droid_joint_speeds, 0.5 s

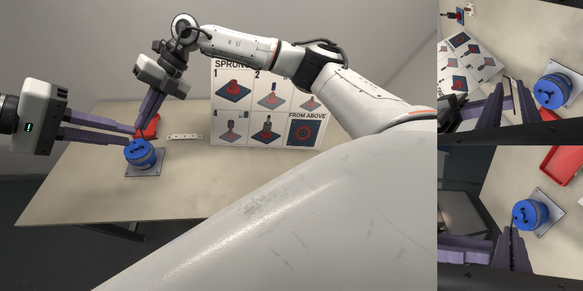R joints 81 33 -75 83 -65 69 -137, 512 -5 179, -7 70 -71, 0 -71 -70, 3. L joints 87 46 -80 102 -64 61 -129, 462 33 202, 0 -70 -71, -1 71 -70, 26. Torso joints 381. Base. Head -30 53. Camera 134 -37 491, 52 -30 -80, -50 -86 0

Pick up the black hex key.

[-0.01, 0.00, 0.01, 0.00, 0.01, -0.01, -0.01, 1.00, -0.02, -0.03, -0.03, 0.01, -0.04, -0.07, 0.02, 0.80, 0.000, 0.000, 0.000, 0.000, 0.00, 0.00]
